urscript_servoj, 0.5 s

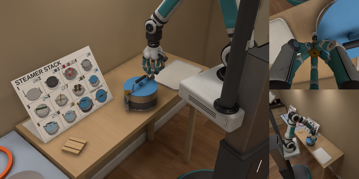R joints -20 16 128 0 36 -13, 439 140 1014, 0 0 -100, 83 55 0, 22, tips 0 -19 146, 17 -5 146, 11 15 146, -10 15 146, -17 -6 147. Torso joints 774. Base. Camera -522 874 1763, 68 -44 -58, -55 -83 -2
servoj([-0.3520, 0.2759, 2.2373, 0.0013, 0.6295, -0.2334])
rq_move(220)
set_thumb([0.000, -0.019, 0.146])
set_index([0.017, -0.005, 0.146])
set_middle([0.011, 0.015, 0.146])
set_ring([-0.010, 0.015, 0.146])
set_little([-0.017, -0.006, 0.147])
set_torso([0.774])
set_base([0.000, 0.000, 0.0000])

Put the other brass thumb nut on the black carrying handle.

servoj([-0.3497, 0.2991, 2.2382, 0.0013, 0.6053, -0.2358])
rq_move(245)
set_thumb([0.000, -0.011, 0.142])
set_index([0.006, 0.000, 0.140])
set_middle([0.006, 0.005, 0.140])
set_ring([-0.004, 0.005, 0.140])
set_little([-0.004, -0.001, 0.140])
set_base([0.000, 0.000, 0.0001])
